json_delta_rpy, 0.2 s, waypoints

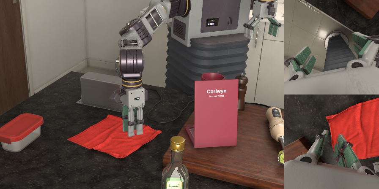R 667 -674 89, 7 0 -100, -100 -3 -7, 30. L 430 -7 270, 0 0 -100, 0 -100 0, 112. Camera 1790 -1124 761, -84 36 -41, 39 92 2

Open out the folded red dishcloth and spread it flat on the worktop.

{"right": {"position": {"x": 3.3, "y": 4.3, "z": -23.1}, "rotation": {"roll": -3.7, "pitch": 2.0, "yaw": 14.4}}, "left": {"position": {"x": -0.1, "y": 0.0, "z": -0.1}, "rotation": {"roll": -0.1, "pitch": 0.0, "yaw": 0.0}}}
